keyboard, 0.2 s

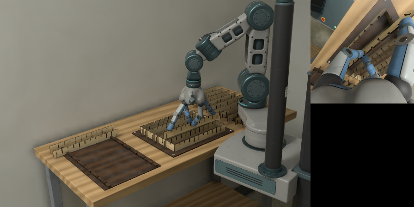R 121 697 1523, -3 100 3, -60 -5 80, 0, tips 0 -7 156, 117 0 144, 0 8 157, -115 0 146. Base. Camera 776, -2 37 93, 100 4 0

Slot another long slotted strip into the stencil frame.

> d12 f3 w1
